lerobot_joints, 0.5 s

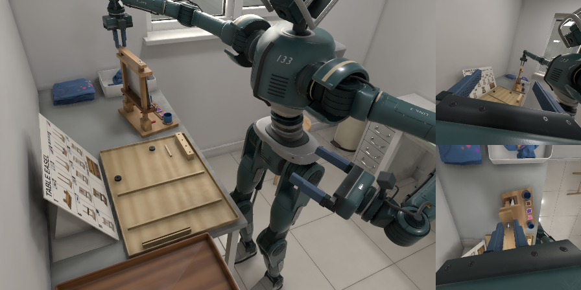R joints 100 77 -84 53 -98 104 -121, 395 -666 355, 0 0 -100, -99 -12 0, 20. L joints 88 114 -100 107 8 78 -104, 301 380 443, 34 -93 14, -94 -35 0, 110. Torso joints 501. Base. Camera 750 706 876, -43 -66 -61, -86 51 6
{"right_j1.pos": 100.0, "right_j2.pos": 77.0, "right_j3.pos": -84.2, "right_j4.pos": 53.5, "right_j5.pos": -97.8, "right_j6.pos": 103.7, "right_j7.pos": -121.0, "right_grip.pos": 19, "left_j1.pos": 88.0, "left_j2.pos": 114.3, "left_j3.pos": -100.3, "left_j4.pos": 107.4, "left_j5.pos": 7.8, "left_j6.pos": 78.3, "left_j7.pos": -103.9, "left_grip.pos": 100, "t1.pos": 501.3, "forward.pos": 0.0, "left.pos": 0.0, "turn_left.pos": 0.0}

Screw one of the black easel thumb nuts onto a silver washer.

{"right_j1.pos": 103.2, "right_j2.pos": 75.7, "right_j3.pos": -82.6, "right_j4.pos": 54.7, "right_j5.pos": -99.5, "right_j6.pos": 108.2, "right_j7.pos": -118.4, "right_grip.pos": 23, "left_j1.pos": 88.0, "left_j2.pos": 114.3, "left_j3.pos": -100.3, "left_j4.pos": 107.4, "left_j5.pos": 7.8, "left_j6.pos": 78.3, "left_j7.pos": -103.9, "left_grip.pos": 100, "t1.pos": 501.3, "forward.pos": 0.0, "left.pos": -0.1, "turn_left.pos": 0.0}
